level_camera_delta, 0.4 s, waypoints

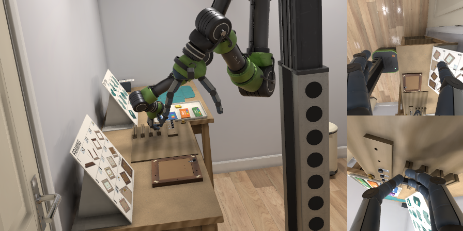R -141 638 2048, 0 82 57, -92 23 -33, 5, tips 0 -12 145, 12 9 146, -12 11 147. L 18 330 1175, -2 100 -2, -100 -2 8, 126, tips 0 75 145, 12 -74 147, -12 -74 147. Base. Camera 1502, -3 28 96, 99 11 0

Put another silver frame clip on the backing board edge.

R513490447471523533495t500502499i500499499m500495498 L500500500 B500500500
